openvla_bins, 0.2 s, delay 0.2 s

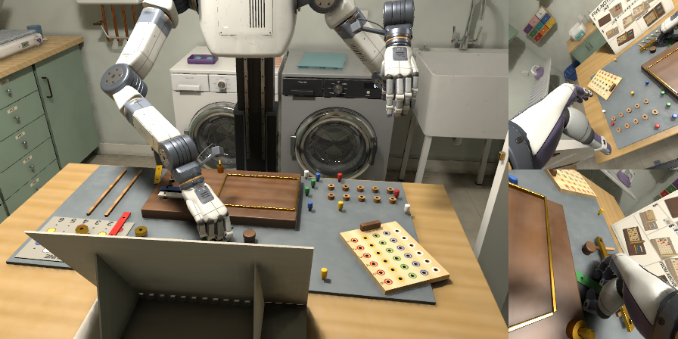R -92 162 1028, 2 88 48, 67 35 -66, 12, tips 17 27 106, 17 66 107, 6 43 72, -10 41 63, -22 40 57. L 334 -163 1072, 2 88 48, 12 -48 87, 96, tips 15 12 123, 21 -106 124, 4 -106 125, -13 -107 122, -28 -104 102. Base. Camera 1490, -2 -88 -48

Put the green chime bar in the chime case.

128 128 128 128 132 131 33 128 128 128 128 128 128 128 128 128 128 127 129 129 127 129 128 128 128 128 128 128 255 128 128 128 128 128 128 128 128 128 128 128 128 128 128 128 128 128 128
